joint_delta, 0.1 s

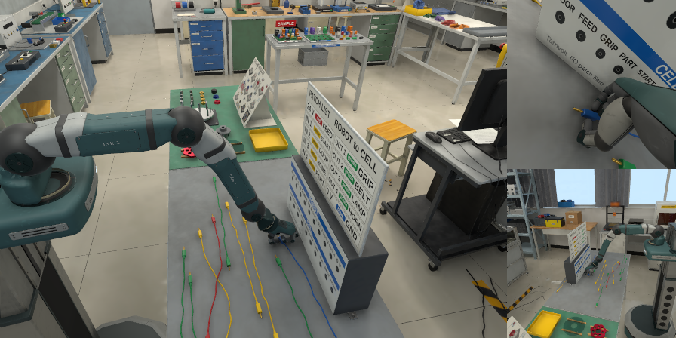R joints 1 82 74 -14 7, 691 8 -4, 0 7 -100, 99 -11 0, 12, tips 18 28 106, 17 66 108, 6 44 74. Torso joints 822. Base. Camera 354 -718 889, 24 78 -58, 96 -29 1

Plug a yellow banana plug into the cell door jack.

R499501498500501499t500502500i500498500m500500500 B500500500
